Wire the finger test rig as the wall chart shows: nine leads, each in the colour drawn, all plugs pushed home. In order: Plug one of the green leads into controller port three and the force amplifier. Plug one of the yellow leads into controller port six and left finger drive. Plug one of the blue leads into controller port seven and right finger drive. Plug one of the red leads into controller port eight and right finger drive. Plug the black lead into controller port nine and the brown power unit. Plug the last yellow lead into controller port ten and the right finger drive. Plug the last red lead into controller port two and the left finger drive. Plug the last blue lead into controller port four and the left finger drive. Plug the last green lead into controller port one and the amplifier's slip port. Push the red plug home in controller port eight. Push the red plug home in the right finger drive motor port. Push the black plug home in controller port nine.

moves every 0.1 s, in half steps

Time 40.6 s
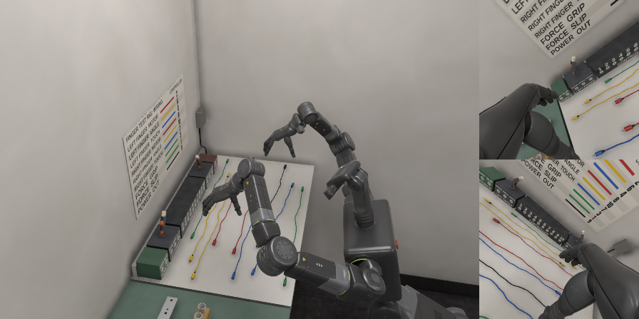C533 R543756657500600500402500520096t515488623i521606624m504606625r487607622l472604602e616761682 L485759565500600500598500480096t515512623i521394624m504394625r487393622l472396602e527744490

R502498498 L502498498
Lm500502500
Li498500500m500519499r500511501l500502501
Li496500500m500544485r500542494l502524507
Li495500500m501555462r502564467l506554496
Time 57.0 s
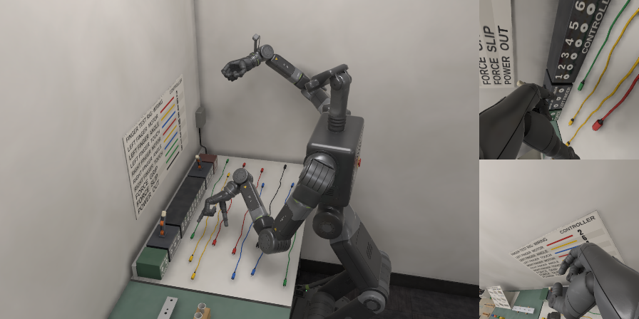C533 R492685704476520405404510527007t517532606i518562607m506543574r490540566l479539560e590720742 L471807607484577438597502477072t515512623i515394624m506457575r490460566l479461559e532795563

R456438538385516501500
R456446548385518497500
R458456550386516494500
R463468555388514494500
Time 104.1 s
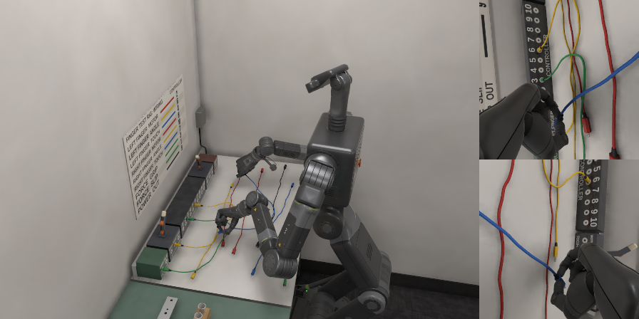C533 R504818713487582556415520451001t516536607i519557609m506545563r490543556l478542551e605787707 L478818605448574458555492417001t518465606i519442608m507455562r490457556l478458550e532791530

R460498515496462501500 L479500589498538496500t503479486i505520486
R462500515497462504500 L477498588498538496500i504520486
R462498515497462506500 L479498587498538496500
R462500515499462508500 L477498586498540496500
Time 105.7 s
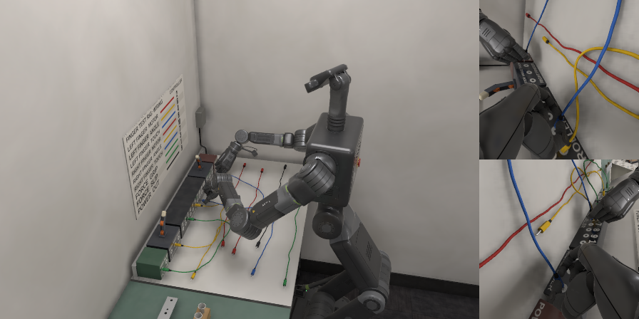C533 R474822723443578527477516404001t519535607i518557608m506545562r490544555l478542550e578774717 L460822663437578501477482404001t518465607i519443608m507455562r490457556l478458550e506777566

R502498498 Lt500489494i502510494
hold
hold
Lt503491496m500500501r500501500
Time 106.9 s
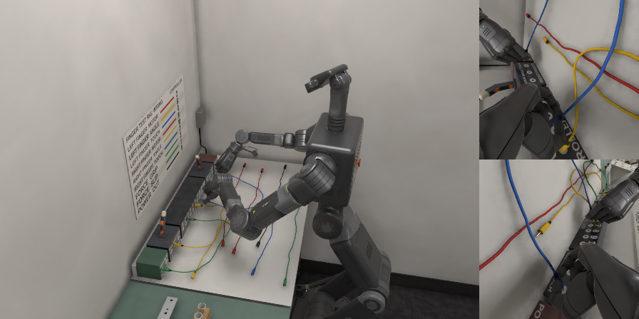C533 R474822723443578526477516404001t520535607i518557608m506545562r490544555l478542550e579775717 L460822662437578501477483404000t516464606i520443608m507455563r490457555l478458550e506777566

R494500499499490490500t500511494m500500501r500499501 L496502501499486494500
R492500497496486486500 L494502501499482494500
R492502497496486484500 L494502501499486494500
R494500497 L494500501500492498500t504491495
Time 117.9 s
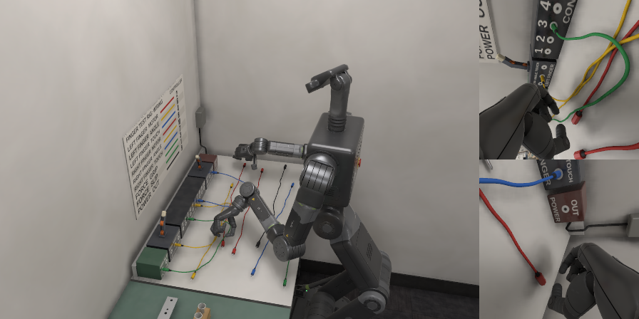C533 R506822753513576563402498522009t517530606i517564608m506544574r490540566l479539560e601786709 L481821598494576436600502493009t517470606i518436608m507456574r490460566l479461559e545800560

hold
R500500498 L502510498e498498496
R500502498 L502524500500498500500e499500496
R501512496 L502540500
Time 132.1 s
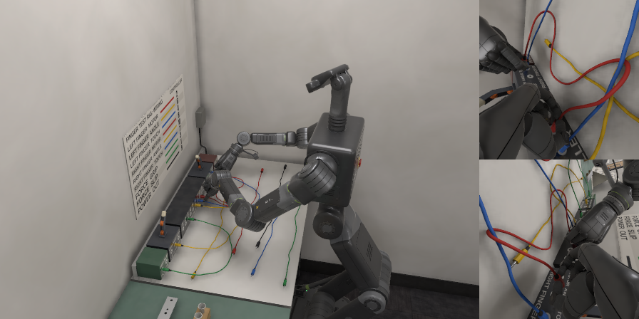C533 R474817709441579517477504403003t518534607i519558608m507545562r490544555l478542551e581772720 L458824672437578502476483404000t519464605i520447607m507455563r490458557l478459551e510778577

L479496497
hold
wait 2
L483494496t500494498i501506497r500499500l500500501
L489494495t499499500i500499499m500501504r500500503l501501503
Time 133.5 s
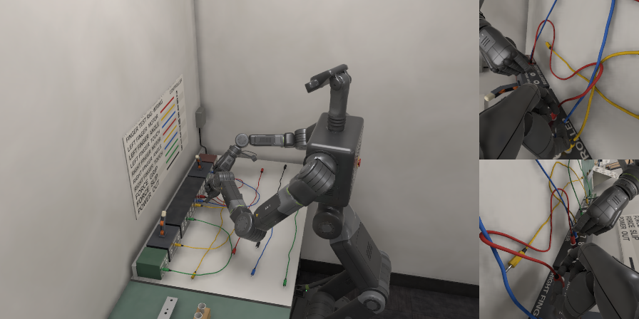C533 R471819706441579517477504403003t518534607i519558608m507545562r490544555l478542551e579773718 L462818662437577502477483404008t518470607i518436608m506457574r490459565l478461559e510780566

R476518467 L507484495r500501501
R483512480 Ll501500501
R493504491
L502498498
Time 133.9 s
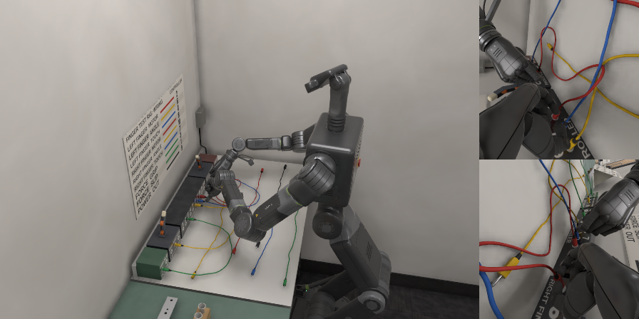C533 R468822702441579517477504403003t518534607i519558608m507545562r490544555l478542551e576775715 L463818662437577501477483404008t518470607i518436608m506457574r490460566l479461560e509780566

R501498496
R501498496
hold
hold
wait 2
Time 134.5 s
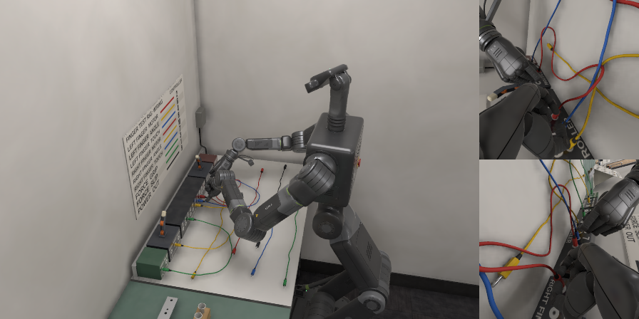C533 R468822702441579517477504403003t518534607i519558608m507545562r490544555l478542551e576775715 L463818662437577501477483404008t518470607i518436608m506457574r490460566l479461560e509780566

R502496498
hold
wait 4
R496502499499498494500
R492506499499498490500
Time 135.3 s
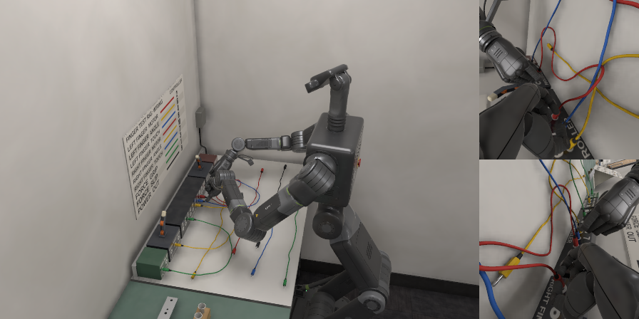C533 R468822702442579517477504403003t518534607i519558608m507545562r490544555l478542551e575775715 L463817662437577501477483404008t518470607i518436608m506457574r490460566l479461560e509780566

R492502497499498492500
R494500499499500496500
R496498499
R494496499
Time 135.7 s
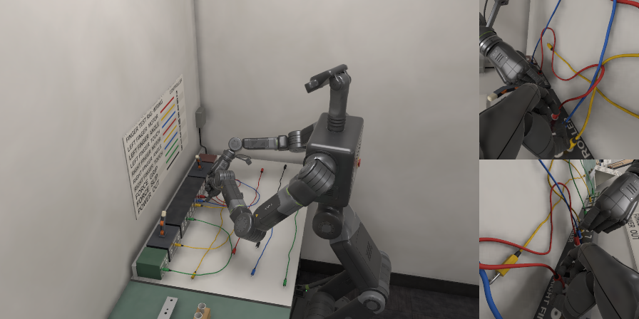C533 R466823702445582516478504403003t518534607i519558608m507545562r490544555l478542551e572774714 L463818662437577501477483404008t518470607i518436608m506457574r490460566l479461560e509780566

R494496499
R494496499
R496498499
hold
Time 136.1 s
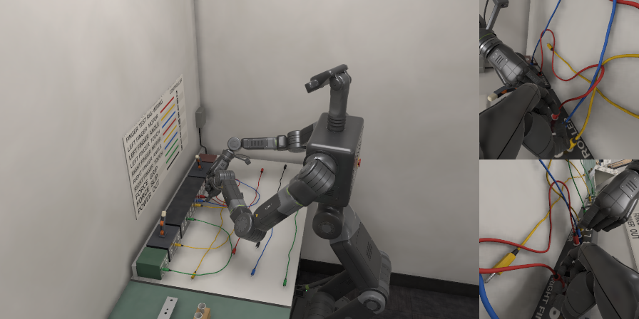C533 R465823703445582516478504403003t519534607i519558608m507545562r490544555l478542551e570773714 L463817662437577501477483404008t518470607i518436608m506457574r490460566l479461560e509780566

Rt501512494i502489493m500500501
Rt501514492i502487492
Rt501516491i502485490
Rt501514493i501487492
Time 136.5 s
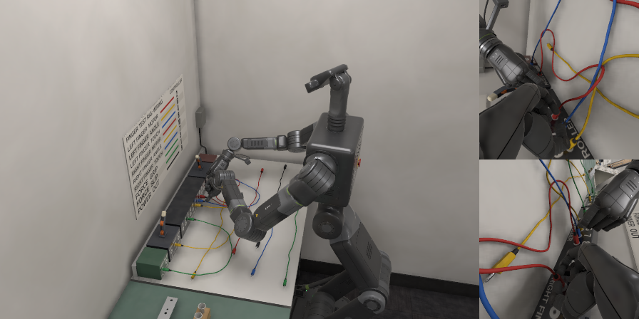C533 R465823703445582516478504403003t518534606i519558608m507545563r490544555l478542551e570773713 L463818662437577501477483404008t518470607i518436608m506457574r490460566l479461560e509780566

Rt502516491i502485490
Rt502518489i504484489
Rt502520488i504482488
Rt502521487i504481487
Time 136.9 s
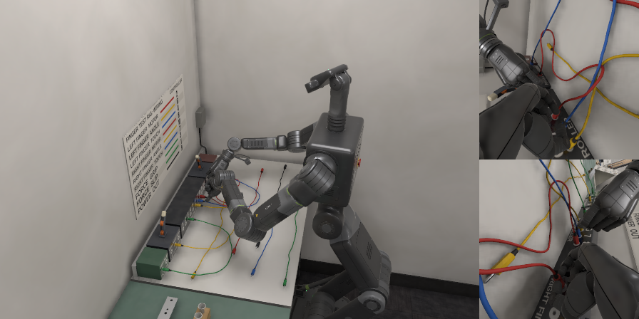C533 R465823702445582516478504403003t519534607i518558608m507545563r490544555l478542551e570773713 L463817662437577501477483404008t518470607i518436608m506457574r490460566l479461560e509780566

hold
hold
R498498500t501519488i503483488
R496496501t502521487i504481487
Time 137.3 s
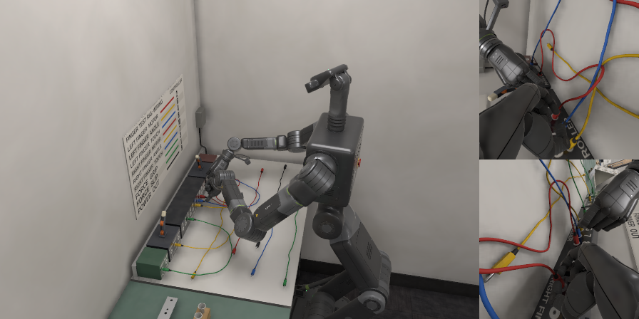C533 R465823703445582516478504403003t519534607i519558608m507545563r490544555l478542551e570773713 L463817662437577501477483404008t518470607i518436608m506457574r490460566l479461560e509780566

R492496501500498502500
R490494501
R488494504500498502500
R489494505
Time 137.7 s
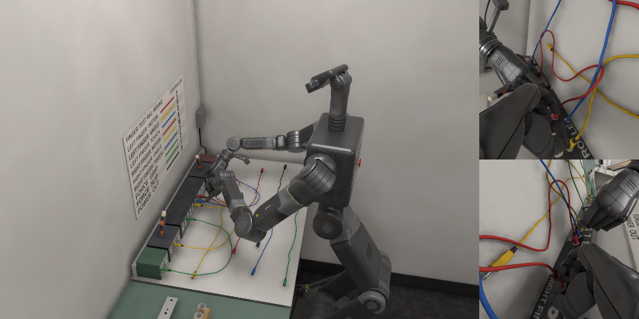C533 R464823703444581515480504402003t520534607i518558607m507545563r490544555l478542551e569773713 L463817662437577501477483404008t518470607i518436608m506457574r490460566l479461560e509780566

R489494505
R488494504502500502500
hold
hold
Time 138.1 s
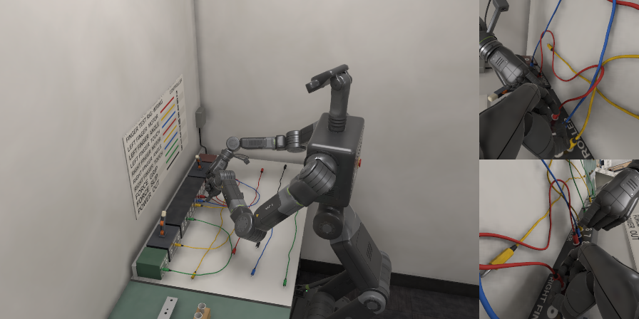C533 R464823703444581515480504402003t521534607i518558607m507545563r490544555l478542551e568773713 L463817662437577501477483404008t518470607i518436608m506457574r490460566l479461560e509780566

R492494503t499516491i503487492
R494494503t500505498i501496498
R496496502t500499500i500501500
R498496500t500498500i500501500
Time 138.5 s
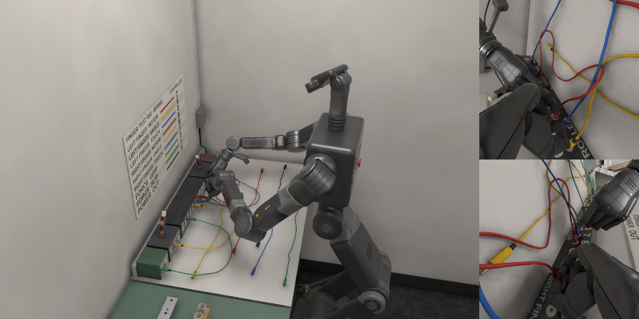C533 R463823703443581515480504402004t521533607i518559607m507545563r490544555l478542551e568773713 L463817662437577501477483404008t518470607i518436608m506457574r490460566l479461560e509780566

R504498498500500502500t500497500i500502500
R509500495500502502500t500497501i500503500
R517502494501504504500t500497500
R521502493501504506500t498499500i499503500m500499505r500499502l500499501
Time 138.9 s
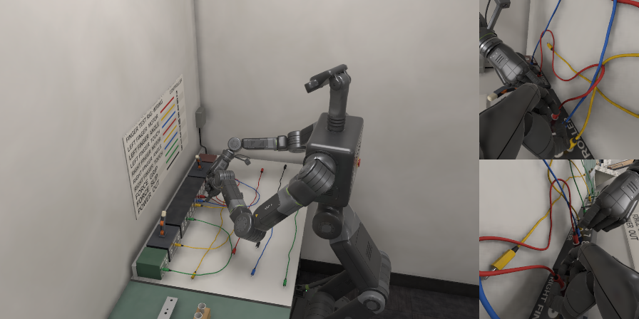C533 R465823703442580516478504403009t521530607i518561607m507545563r490544555l478542551e571774714 L462818662437577501477483404008t518470607i518436608m506457574r490460566l479461560e509780566

R522504495m500498507r500499505l501498505
R513502494500502502500t498501499m500498508r500497508l500498504
R506498497500502502500m500500506r500499504l501498504
Rt499501500m500501504r500500502l501499505
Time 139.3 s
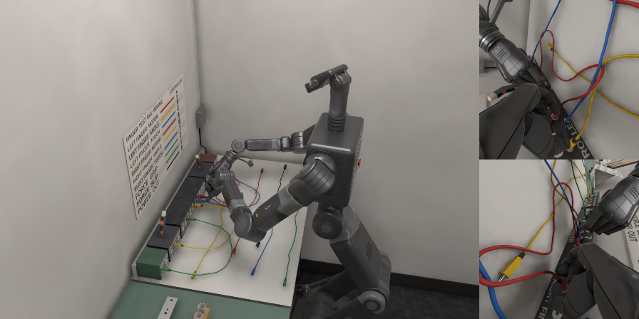C533 R467824703441579517477504403008t519531606i518563607m507543572r490541562l478539556e575775714 L463818662437577501477483404008t518470607i518436608m506457574r490460566l479461560e509780566

R502498498t499500500m500500502r500500502
Rm500500501
Rr500500502
Rm500500501r500500502
Rt499503500i500498500r500499502
Rt500505500i501496500
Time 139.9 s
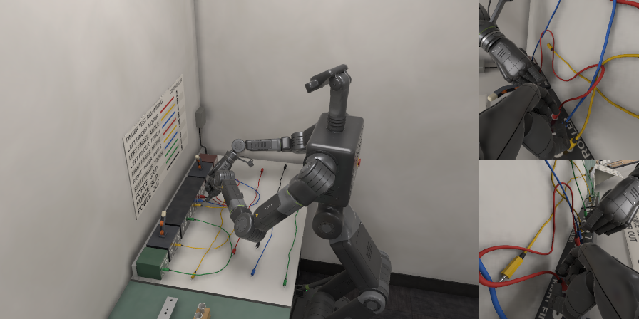C533 R467824703441578517477504403007t518531606i518563607m507543574r490541565l479539559e575775714 L463818662437577501477483404008t518470607i518436608m506457574r490460566l479461560e509780566

Ri501496500
Ri500495500
Ri500496500
Rt500501500i500496500
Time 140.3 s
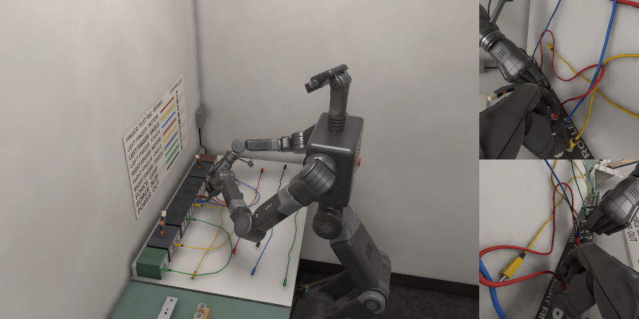C533 R467824703441579517477504403000t518536606i518557608m507543574r490540566l479539559e575775714 L463818662437577501477483404008t518470607i518436608m506457574r490460566l479461560e509780566

Rt500502500i501495500
Rt500503500
Rt500499500i500499500
Rt500502498i500497498m500500499r500500499
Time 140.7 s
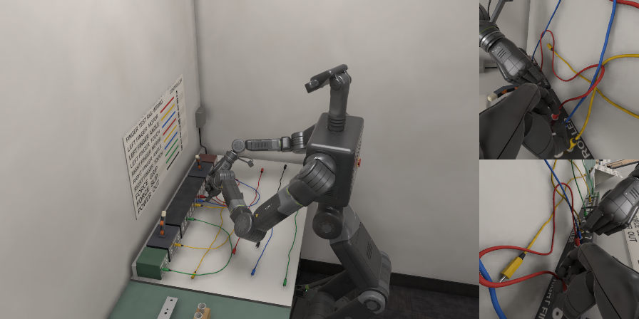C533 R468824702440579517477504403000t518536607i519555608m507543574r490540566l479539559e575775714 L463817662437577501477483404008t518470607i518436608m506457574r490460566l479461560e509780566

Rt500506497i501494497m500500497r500500497l500500498
Rt500507496i501493496l501500497
Rm500500497r500500497
Rt501507497m500500497r500500497l501501497
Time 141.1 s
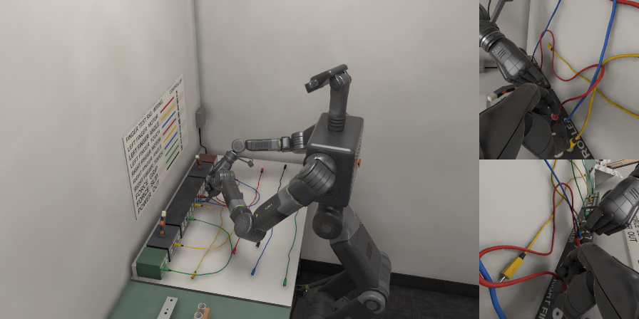C533 R468824702440579517477504403000t517536606i519554608m507543571r490540563l479539557e575775714 L463818662437577501477483404008t518470607i518436608m506457574r490460566l479461560e509780566

Rm500500497r500500497
Rm500500497r500500497l500500498
Rm500500497r500500497l500500498
R496496499
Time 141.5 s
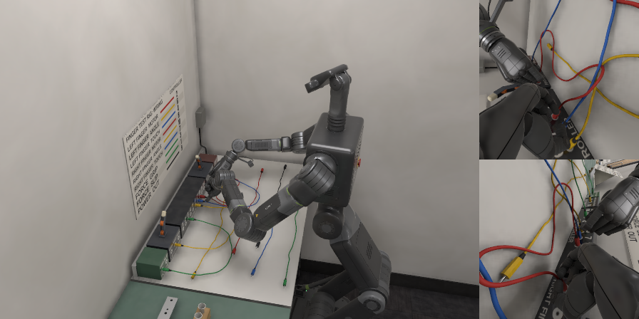C533 R468824702440579517477504403000t518536606i519554608m507543567r490540560l479539554e575775714 L463818662437577501477483404008t518470607i518436608m506457574r490460566l479461560e509780566

R492494497m500500497r500501498l500501498
R488494498
R486492500
Rm500501498r499501498l500501499
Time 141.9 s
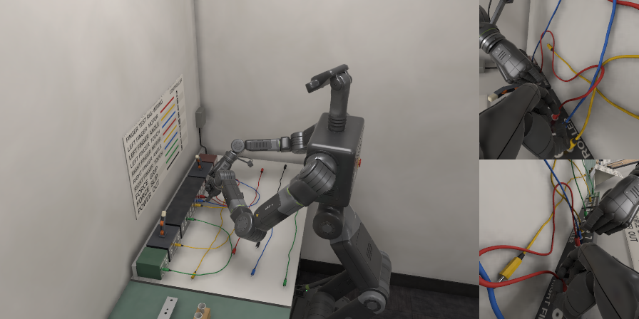C533 R467824702441579517477504403000t519536606i519554608m507543565r491541558l479540552e574775714 L463817662437577501477483404008t518470607i518436608m506457574r490460566l479461560e509780566

hold
hold
R486492500t500508496m500501499r500502499l500501499
R482490500i502492496
